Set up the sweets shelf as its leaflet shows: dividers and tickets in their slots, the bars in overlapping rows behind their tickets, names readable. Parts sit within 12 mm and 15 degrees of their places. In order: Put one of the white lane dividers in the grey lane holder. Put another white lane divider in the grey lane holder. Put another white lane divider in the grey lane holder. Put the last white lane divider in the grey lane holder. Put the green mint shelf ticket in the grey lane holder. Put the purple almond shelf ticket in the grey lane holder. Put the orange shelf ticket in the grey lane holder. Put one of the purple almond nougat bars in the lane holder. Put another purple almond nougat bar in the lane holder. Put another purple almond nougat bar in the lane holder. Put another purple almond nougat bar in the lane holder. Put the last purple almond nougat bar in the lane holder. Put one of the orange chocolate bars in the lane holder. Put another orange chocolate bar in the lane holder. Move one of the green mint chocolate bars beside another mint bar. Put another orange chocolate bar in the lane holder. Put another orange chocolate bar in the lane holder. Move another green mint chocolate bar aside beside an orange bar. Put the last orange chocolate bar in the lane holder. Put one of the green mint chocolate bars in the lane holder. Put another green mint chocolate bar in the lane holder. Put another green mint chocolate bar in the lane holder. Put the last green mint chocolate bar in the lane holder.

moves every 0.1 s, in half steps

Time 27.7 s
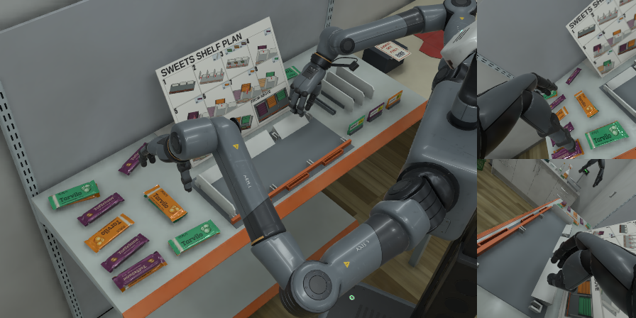C547 R557775571491599491428487432021t517528623i525565624m506565624r487540567e660709596 L470732463498600501564502423096t517513622i529394623m506393625r482393621e537720381

R582496604
R583496603502500496500
R580496598
R574498590502500499500
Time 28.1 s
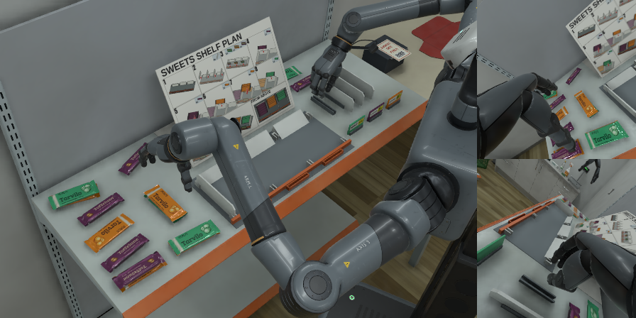C547 R575774592492599492428489432021t517528623i525565624m506565624r487540567e669692589 L470732462498600501564502423096t517513622i529394623m506393625r482393621e537720381

R563500575
R547500557
R529500536
R513500518
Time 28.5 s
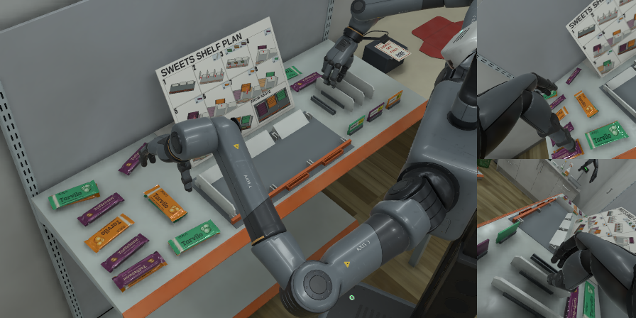C547 R584774603492599492428489432021t517528623i525565624m506565624r487540567e670687586 L470732463498600501564502423096t517513622i529394623m506393625r482393621e537720381

hold
hold
hold
R502524499
R504546499
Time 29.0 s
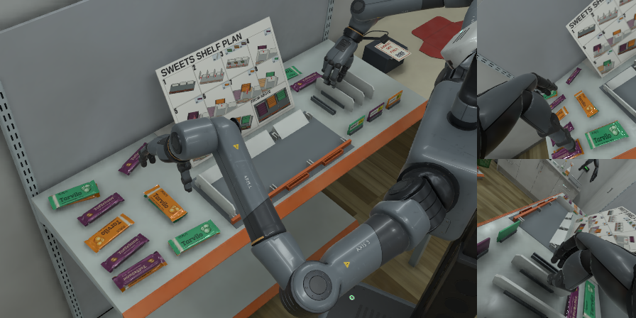C547 R584776603493599492428489432021t517528623i525565624m506565624r487540567e670688587 L470732462498600501564502423096t517513622i529394623m506393625r482393621e537720381

R504548499
R503540500
R501524502
R500506500
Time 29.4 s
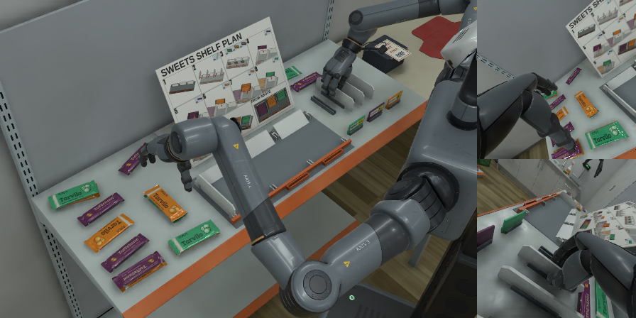C547 R584785603493599492428489432021t517528623i525565624m506565624r487540567e670693589 L470732463498600500564502423096t517513622i529394623m506393625r482393621e537720381

hold
R500498497502500499500
R500500500
hold
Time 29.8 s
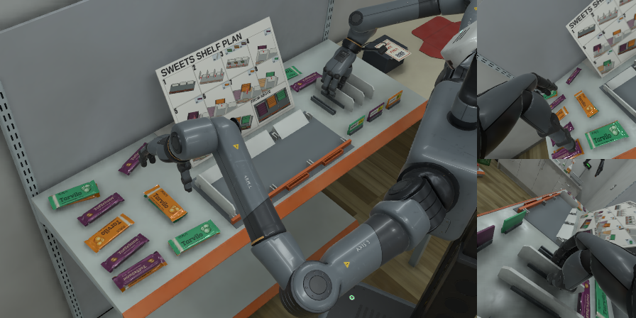C547 R584785603493600493428490432021t517528623i525565624m506565624r487540567e670692589 L470732462498600501564502423096t517513622i529394623m506393625r482393621e537720381

Rt500502500i500498500m500498500
Rt500504500i500496500m500496500
Ri500496500m500496500
Rt500504500i500496500m500496500
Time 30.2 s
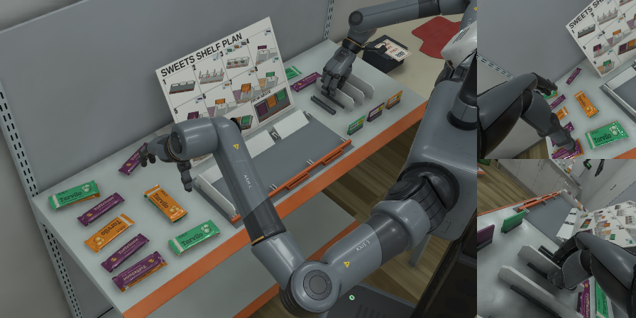C547 R584785603493600493428490432015t517531623i525562624m506562624r487540567e670693589 L470732463498600500564502423096t517513622i529394623m506393625r482393621e537720381

Rt500503500i500496500m500496500
Rt500503500i500496500m500495500
Rt500503500i500495500m500495500
Rt500503500i500495500m500495500
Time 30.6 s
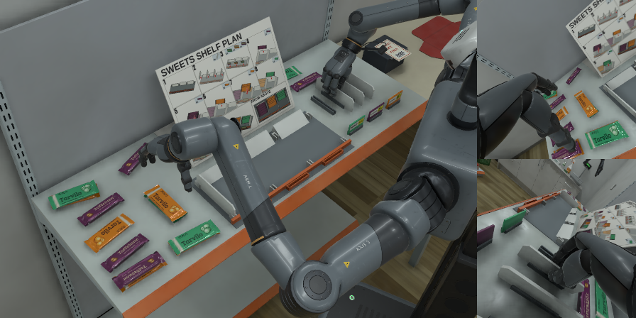C547 R584785603493600493428490432007t517534623i524558625m506557624r487540567e670693589 L470732463498600500564502423096t517513622i529394623m506393625r482393621e537720381

Rt500504500i500495500m500495500
Rt500504500i500496500m500496500
Rt501505499i500498499m500498499
Rt502514495i500494497m500495496r500500498
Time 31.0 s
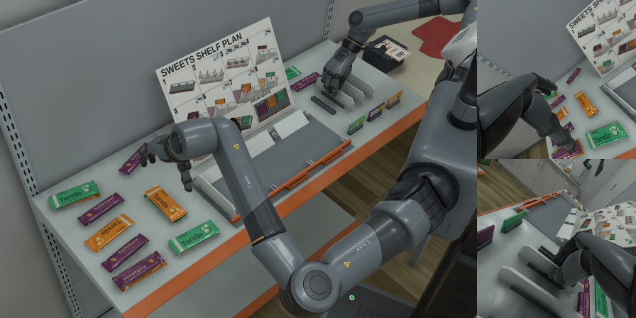C547 R584785603493600493428490432001t517536624i524554625m506553625r487540567e670692589 L470732462498600501564502423096t517513622i529394623m506393625r482393621e537720381

Rt503523490i499489495m500490494r500500497
Rt503524489i499488494m500489493
R500494500i499486495m500488494r500500497
R502474499r500500497
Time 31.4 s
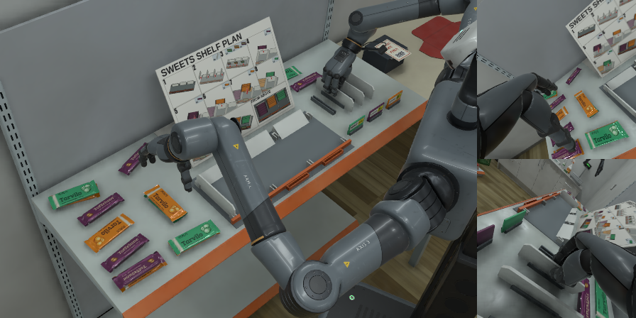C547 R584785603493600493428490432000t517539623i524554624m506553624r487540564e670692589 L470732463498600500564502423096t517513622i529394623m506393625r482393621e537720381

R501454494i499486494
R503446470501500502500r500500497
R502452439
R482464409503500500500
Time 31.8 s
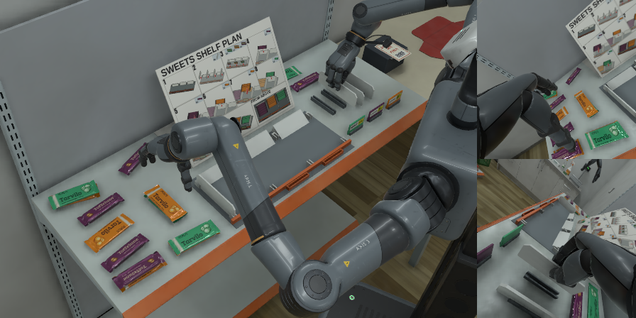C547 R585774596492600494428490432000t517538623i524553624m506552624r487541560e671682584 L470732463498600500564502423096t517513622i529394623m506393625r482393621e537720381

R456476391504500502500r500501498
R432492391
R418506399500500500500
R413508405r500501499
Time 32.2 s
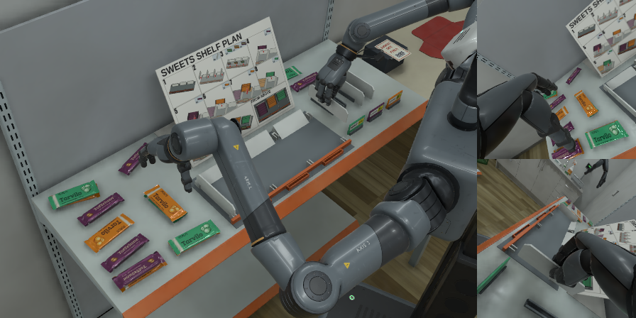C547 R572772573493600496428492431000t517538623i524553624m506552624r487541558e669686586 L470732462498600501564502423096t517513622i529394623m506393625r482393621e537720381

R410502412e466658562
R409500411501502504500e438658548
R405500401e408642531
R405504399e388620513
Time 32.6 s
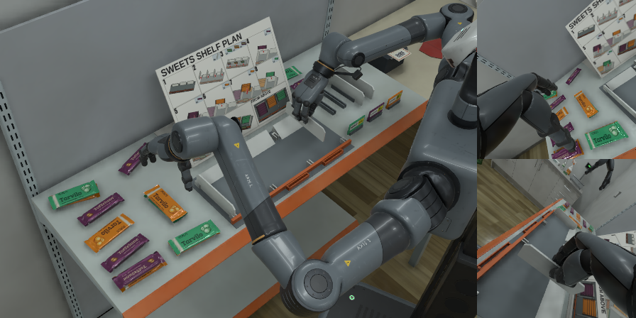C547 R553773554492600496428491432000t517538623i524553624m506552624r487542557e657719597 L471732463498600500564502423096t517513622i529394623m506393625r482393621e538719381

R406506400e377594499
R407508402
R407506402502500503500
R411508407
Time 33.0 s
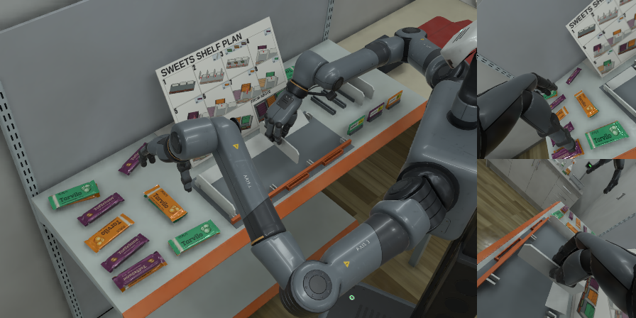C547 R535774535492600496428491432000t517538623i524553624m506552624r487542557e629737594 L470732463498600500564502423096t517513622i529394623m506393625r482393621e537720381

R420510415
R441512434
R462512456501500502500
R482510479
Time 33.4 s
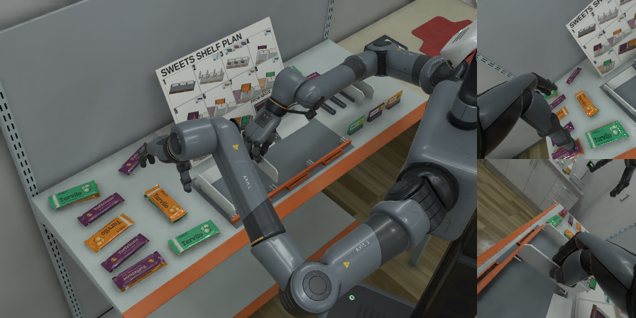C547 R519776518491600497428491431000t517538623i524553624m506552624r487542557e611742586 L470732462498600500564502423096t517513622i529394623m506393625r482393621e538720381

hold
hold
hold
R500506503500498503500
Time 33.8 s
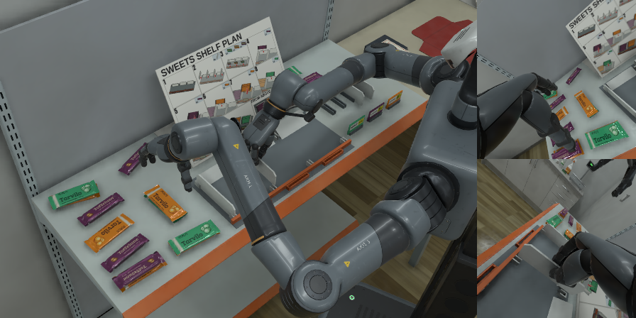C547 R518776517491600497428491432000t517538623i524553624m506552624r487542557e610743585 L470732463498600500564502423096t517513622i529394623m506393625r482393621e537720381

R499512506496496505500
R502512506495496504500
R504510505495496504500
hold
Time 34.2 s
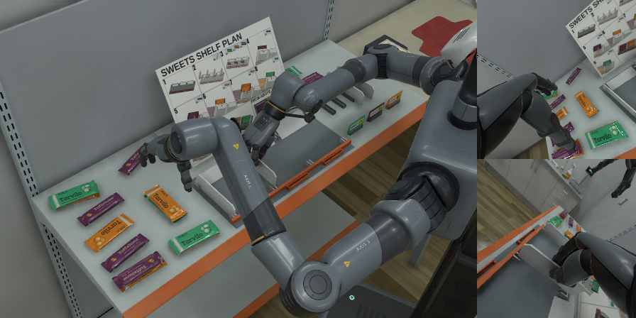C547 R518779518488599494430487430000t517538623i524553624m506552624r487542557e613744586 L470732463498600501564502423096t517513622i529394623m506393625r482393621e537720381

R501502502
hold
R500500500
hold
R499500498
R497502500497500500500
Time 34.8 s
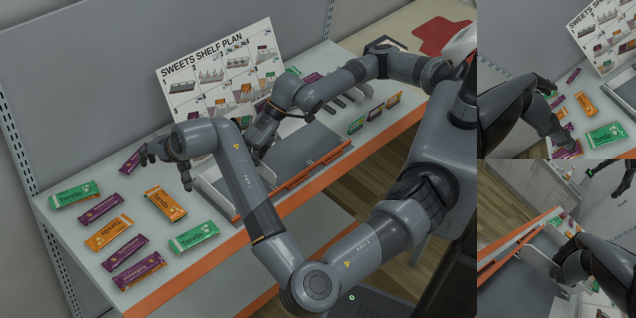C547 R518779518488599493430487430000t517538623i524553624m506552624r487542557e613744586 L470732463498600501564502423096t517513622i529394623m506393625r482393621e537720381

R499508498
R500512497
R502510496
R502506496
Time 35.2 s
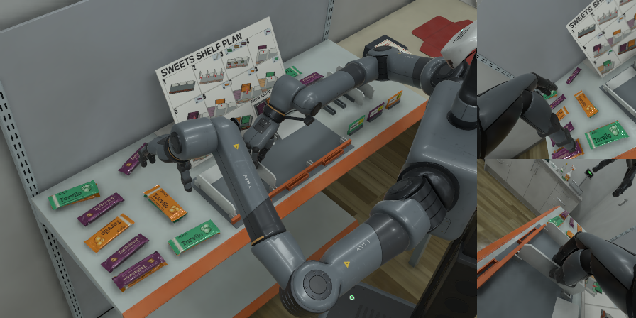C547 R518781517488599492430486430000t517538623i524553624m506553624r487542557e614745585 L470732463498600500564502423096t517513622i529394623m506393625r482393621e537720381

R503506498499500498500
R502510499
R500512503496500498500
R500512503495500496500
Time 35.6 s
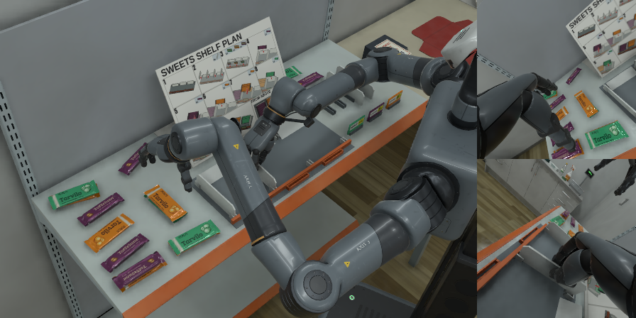C547 R519783517489599491430485430000t517538623i524553624m506552624r487542557e614746585 L470732462498600501564502423096t517513622i529394623m506393625r482393621e537720381

R500500500500500500500
hold
hold
hold
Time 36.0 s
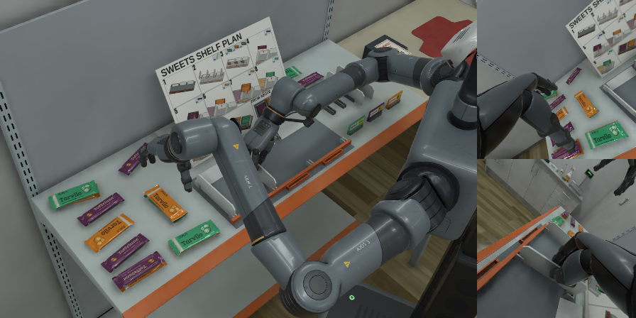C547 R518783517489599491430485430000t517538623i524553624m506552624r487542557e614746585 L470732463498600500564502423096t517513622i529394623m506393625r482393621e537720381

hold
hold
R501488502
R501478502
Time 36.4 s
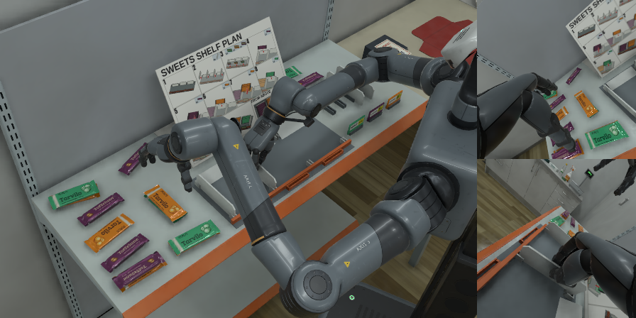C547 R519783517489599491430486430000t517538623i524553624m506552624r487542557e614746585 L470732463498600501564502423096t517513622i529394623m506393625r482393621e537720381

R501482502
hold
hold
hold
R498500501
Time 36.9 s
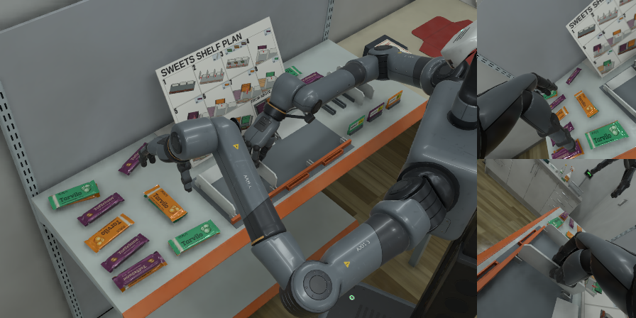C547 R519780517489599491430485430000t517538623i524553624m506552624r487542557e614745586 L470732463498600501564502423096t517513622i529394623m506393625r482393621e537720381

R498498504
R496500505502500499500
R498506504
R500510500
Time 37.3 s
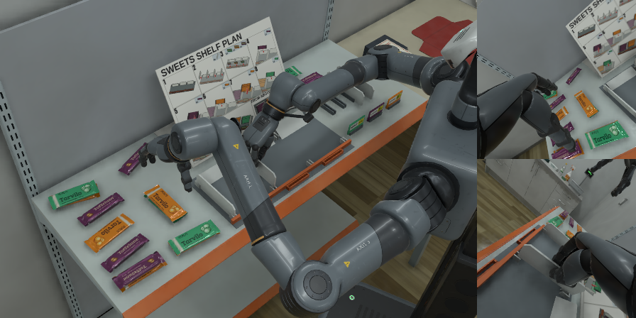C547 R518780518489599491430486430000t517538623i524553624m506552624r487542557e613745586 L470732463498600501564502423096t517513622i529394623m506393625r482393621e537720381

R503508498
R506506495
R503508498497500500500
R500510500
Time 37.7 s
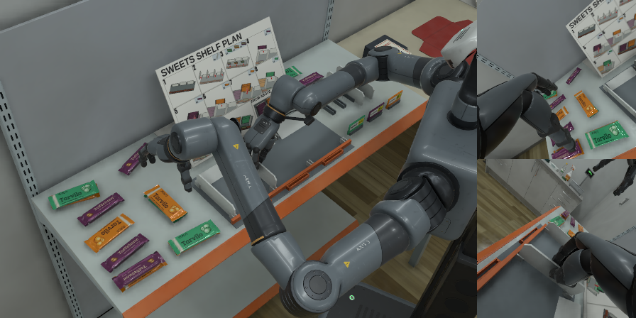C547 R519782517489599491430486430000t517538623i524553624m506552624r487542557e614746585 L470732462498600501564502423096t517513622i529394623m506393625r482393621e537720381

R500510503498500497500
R498512504498500497500
R496512505498500497500
R500500503500500500500
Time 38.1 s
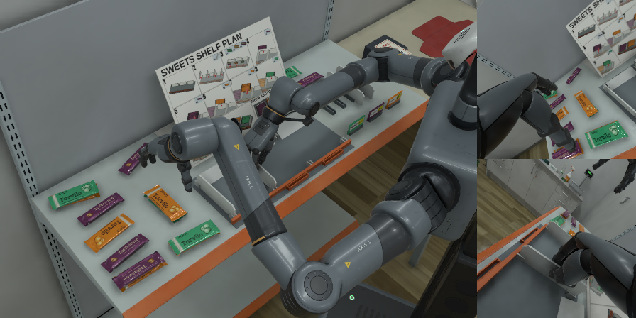C547 R519783517491599489430486430000t517538623i524553624m506552624r487542557e614746585 L471732462498600501564502423096t517513622i529394623m506393625r482393621e538720381

hold
hold
hold
Rm500490495r500501499
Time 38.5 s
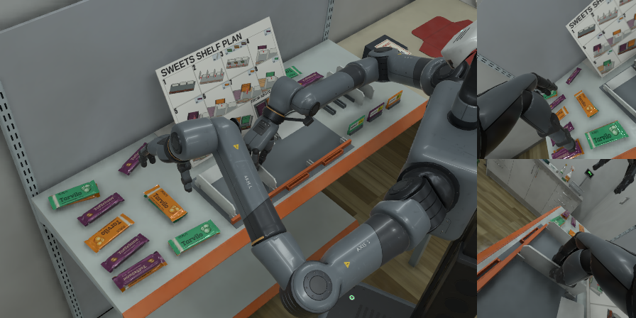C547 R519783517490599489430486430000t517538623i524553624m506552624r487542557e614746585 L470732462498600501564502423096t517513622i529394623m506393625r482393621e537720381

hold
R500498503
R500490503
R501482502
